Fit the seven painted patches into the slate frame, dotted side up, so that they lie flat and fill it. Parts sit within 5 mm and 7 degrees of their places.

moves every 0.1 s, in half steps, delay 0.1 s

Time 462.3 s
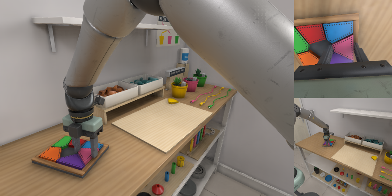C522 R454595365501600500595499469053e504483312

R500504500
hold
hold
R500500500
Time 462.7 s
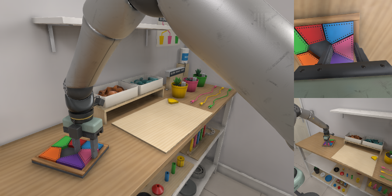C522 R454596365501600500595499469053e503483312

hold
hold
R500500500500500500517
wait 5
R500496500
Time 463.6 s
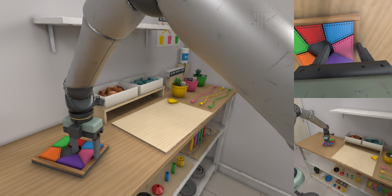C522 R454596365501600500595499469070e503483312

R499490502
R499476504
R502462507500498500500
R512448515500496500500
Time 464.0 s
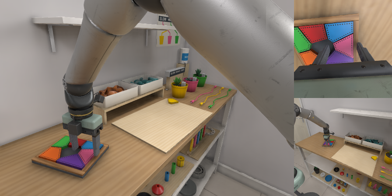C522 R454591366501600500595500470070e505481312

R519444524500494500500
R519452525500492500500
R516464522500494500500
R509476516500496500500
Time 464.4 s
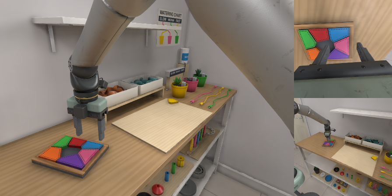C522 R457580371500600500597500474070e510476313

R506488508
hold
hold
hold
B500497500
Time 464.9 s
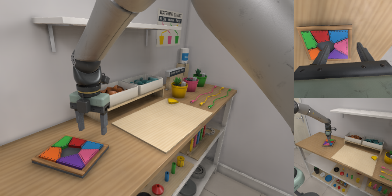C522 R458579372500600500597500475070e511476313

B500487500
B500473500
B500461500
B500451500
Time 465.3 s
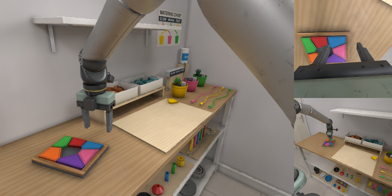C522 R465579380501600501597500475070e518476322

B500444499
B500440499
B500441500
B500445500
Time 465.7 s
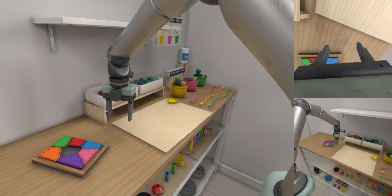C522 R481579401500600500597500475070e534476342

B500452500
B500461500
B500473500
B500487500
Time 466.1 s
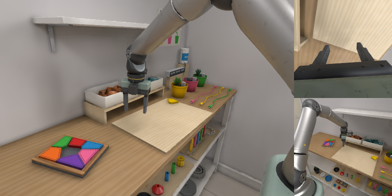C522 R492579415500600500597500475070e543476354

hold
hold
hold
hold
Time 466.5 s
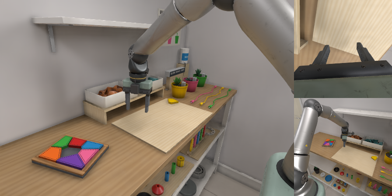C522 R492579416500600500597500475070e545476357

hold
R502500501500500500510
R505500504
R508500513500498500500
R514500522
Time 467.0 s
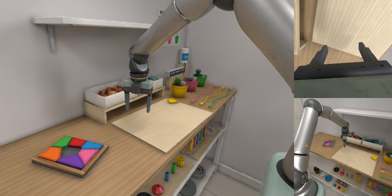C522 R493579417500600500597500476080e546476358

R524502536500498500500
R533504547500496500500
R541502558500494500500
R548498565500492500500
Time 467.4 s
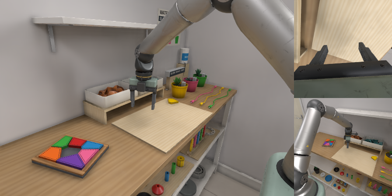C522 R500579427500600500598500479080e548476364

R550498570500492500500
R550502572500494500500
R549504574500494500500
R549502574500492500500
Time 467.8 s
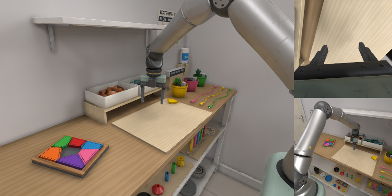C522 R511579443500600500599500484080e551479374

R549502574500492500500
R549502574500492500500
R551502574502494501500
R552500577502494501500
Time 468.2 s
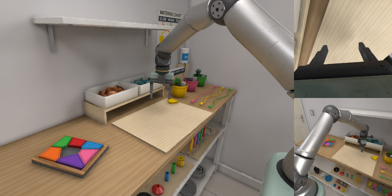C522 R521580458500600500599500490080e554482382

R551498574500492500500
R549500574500492500500
R550506572500494500500
R548516569500494500500
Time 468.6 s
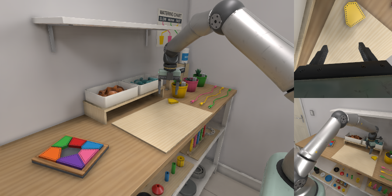C522 R532580475500600500600500495080e560489393

R538528555502494501500
R527536539
R517532525500498500500
R511526517
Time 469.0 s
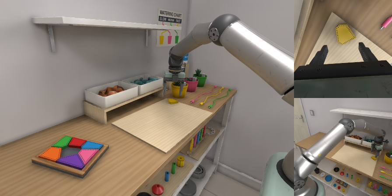C522 R540587486500600500600500499080e564499404

R506516508
hold
hold
R500500500
hold
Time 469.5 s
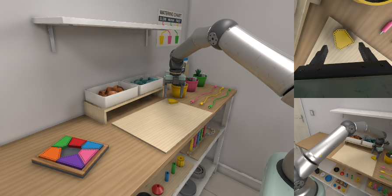C522 R541589487500600500600500499080e565501405

hold
R502502501
R503506499
R503512497
R503516499500498500500
R504520499
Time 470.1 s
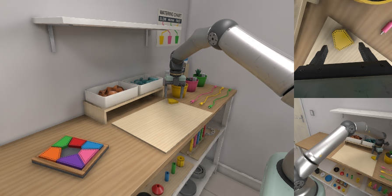C522 R541591487500600500600500499080e565501405

R505524498
R503522499
R500518500
R500510500
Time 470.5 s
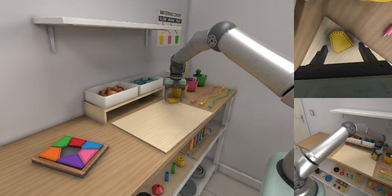C522 R542596487500600500600500500080e564503406

R500506500
hold
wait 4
R499500497
hold
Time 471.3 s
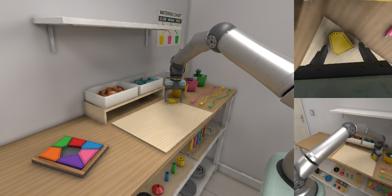C522 R542597487500600500600500500080e564503406

hold
hold
R500500500500500500497
hold
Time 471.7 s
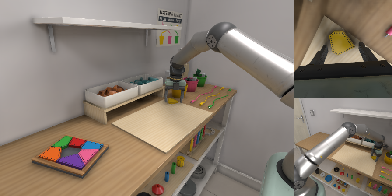C522 R542597487500600500600500500077e564503406

R500500500500500500497
hold
R500500500500500500497
hold
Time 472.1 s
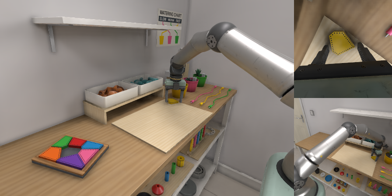C522 R542597487500600500600500500071e564503406

R500500500500500500497
hold
R500500500500500500497
hold
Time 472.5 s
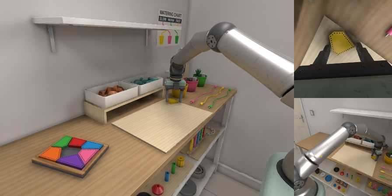C522 R542597487500600500600500500065e564503406

R500500500500500500497
hold
R500500500500500500497
hold
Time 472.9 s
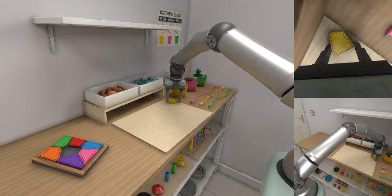C522 R542597487500600500600500500061e564503406

R500500500500500500497
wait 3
R500498500501500498497
R500496500
R500488500
R501480498
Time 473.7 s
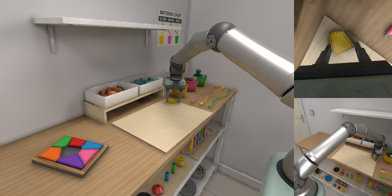C522 R542596487501600500600499500061e564503406

R501468498
R499456496
R493446485500504500500
R485444470500508500500
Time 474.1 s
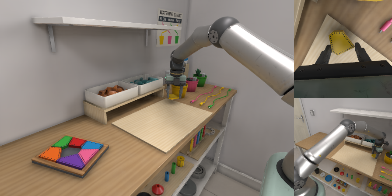C522 R542588486501600501600499499061e565499404

R473458449500512500500
R462474432500518500500e473452444
R455488421500520500500
R457498416500520500500
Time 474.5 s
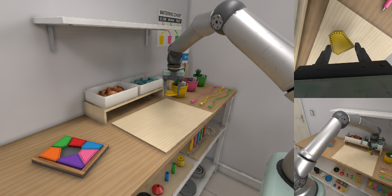C522 R534580471501600501599500486061e560486391

R457498416498522499500
R452496418498524499500
R449498421500526500500
R446496422500526500500
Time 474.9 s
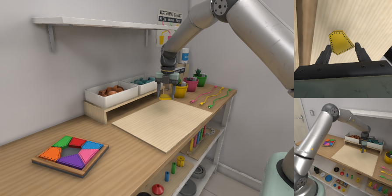C522 R525579455501600500596500471061e556480381

R439496424500528500500
R433496429500532500500
R432496428498532499500
R434498427498530499500
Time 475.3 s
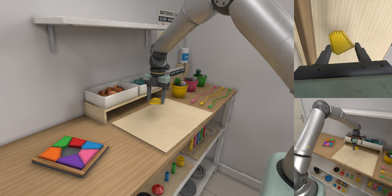C522 R509578436501600500585499447061e549477366

R435502429500530500500
R437502430500532500500
R435502429500532500500
R435498431500532500500
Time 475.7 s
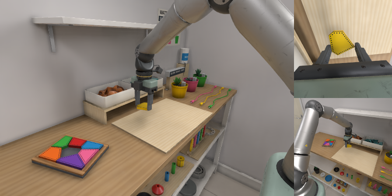C522 R497579421501600500571499430061e544477358

R437498432499532502500
R438500433499530502500e472514450
R437498432500530500500
R433498429500532500500
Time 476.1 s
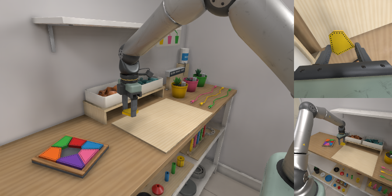C522 R481578404500600500550500413061e537480345

R436500434500532500500
R435502438500530500500
R430506438500528500500
R428508439500528500500
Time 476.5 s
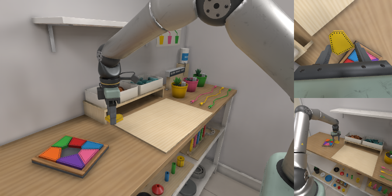C522 R468578391501600500530500405061e533484338

R426510443500526500500
R424514444499524502500
R424514443499524502500
R428512444500522500500
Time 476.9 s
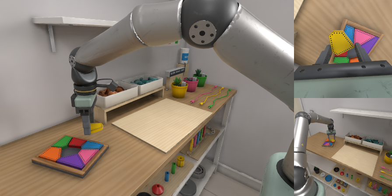C522 R449581376500600499508499400061e524497332

R435516450500522500500
R442522459499520502500
R462530474499516502500
R480536489500512500500
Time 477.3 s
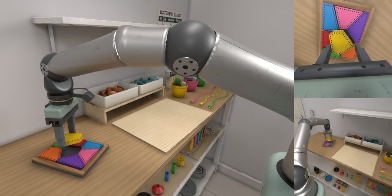C522 R437586367500600499493500400061e518509332

R493532496500508500500
R499522497
R500510500499502502500
R499506502
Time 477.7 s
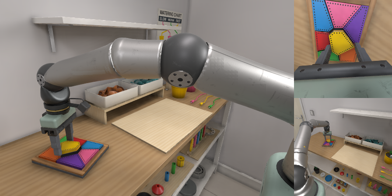C522 R436592366500600499489499401061e517513332

hold
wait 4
R499502502
hold
R500504500
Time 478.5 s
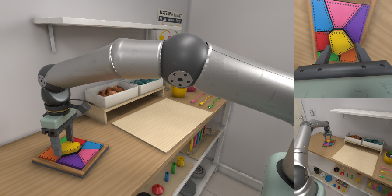C522 R436592367500600499489499401061e517513332

hold
R500504500
hold
hold
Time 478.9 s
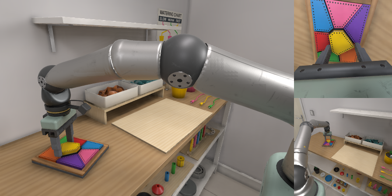C522 R436593367500600499489499401061e517513332

R502500501
hold
hold
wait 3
R502502501
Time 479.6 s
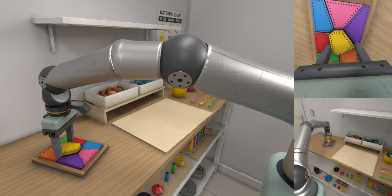C522 R436593367500600499489499401061e517513332

hold
R499502497
R498504499
hold
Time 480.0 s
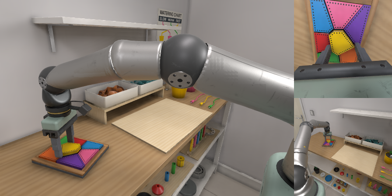C522 R436594367500600499489499401061e517513332

R499504502
hold
R500502500
R501502498
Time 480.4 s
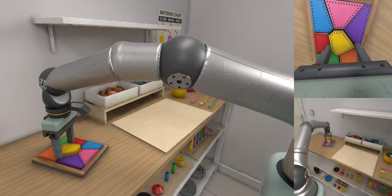C522 R436594367500600499489499401061e517514332

R499502497
hold
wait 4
R502500501
hold
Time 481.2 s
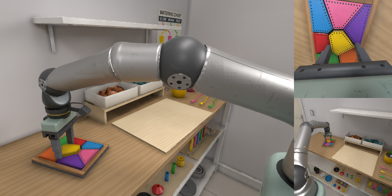C522 R436594367500600499489499401061e517514332

R502500501
R502500501
R502500501
hold
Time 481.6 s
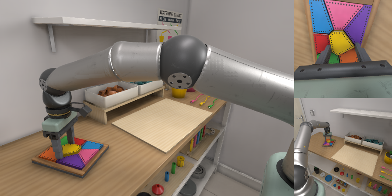C522 R437594367500600499489499401061e517513332

hold
R500500500500500500514
hold
hold
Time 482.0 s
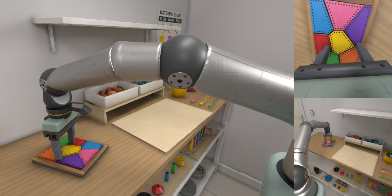C522 R437595367500600499489499401075e517513332

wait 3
R499498502500500500535
R499494502
R501482503
R502470501
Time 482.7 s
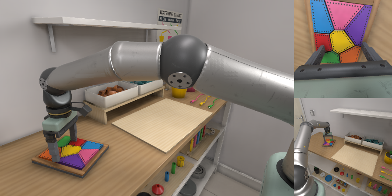C522 R437593367500600499489499401110e517512332

R501456496
R499442489501498498500
R503430484501496498500
R507426479500496500500
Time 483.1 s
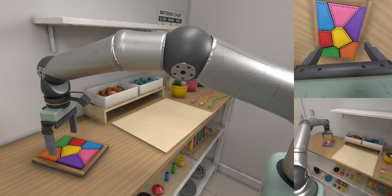C522 R437582366501600500490500401110e519507331

R515430475500494500500
R517442474500494500500
R512456477500494500500
R507468485
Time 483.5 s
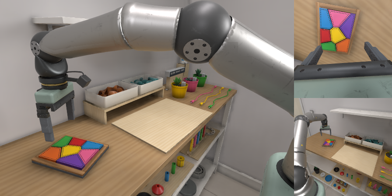C522 R440568360500600500494500400110e524498327

R503482492
R501494496
R501498498
hold
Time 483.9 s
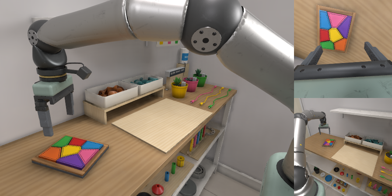C522 R441565359500600500495500400110e525496327

R500500500
hold
hold
hold
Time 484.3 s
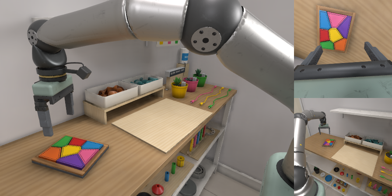C522 R441564359500600500495500400110e525496327

hold
hold
hold
hold
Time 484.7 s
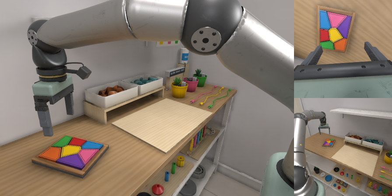C522 R441564359500600500495500400110e525496327

done
